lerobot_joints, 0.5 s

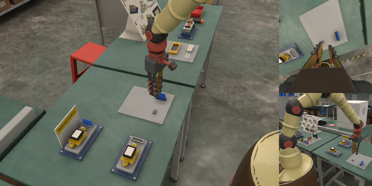R joints 16 22 30 87 0 41 -6, 599 -160 121, -1 0 -100, -17 -99 0, 23. Torso joints 265. Camera 234 501 792, 42 -61 -67, -84 -54 -4
{"j1.pos": 15.8, "j2.pos": 22.0, "j3.pos": 30.3, "j4.pos": 86.9, "j5.pos": 0.3, "j6.pos": 40.9, "j7.pos": -6.3, "grip.pos": 17, "t1.pos": 264.8}

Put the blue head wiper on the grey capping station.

{"j1.pos": 20.8, "j2.pos": 26.8, "j3.pos": 29.8, "j4.pos": 82.4, "j5.pos": 0.3, "j6.pos": 40.5, "j7.pos": -26.8, "grip.pos": 17, "t1.pos": 264.8}
